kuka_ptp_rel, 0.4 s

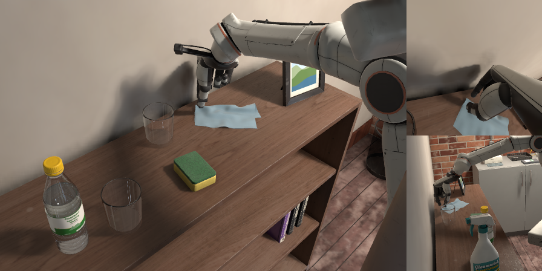R joints -36 18 90 -34 44 37, 641 389 997, 1 14 -99, 100 7 2, 6, tips 21 46 176, 22 86 178, 9 62 105, -14 57 94, -30 56 85. Torso joints 423. Camera -340 378 1631, 79 0 -62, 3 -100 3

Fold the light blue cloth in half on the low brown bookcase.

PTP_REL {A1 2.74, A2 -7.28, A3 4.34, A4 3.57, A5 2.91, A6 -7.81}
GRIP(7.1)
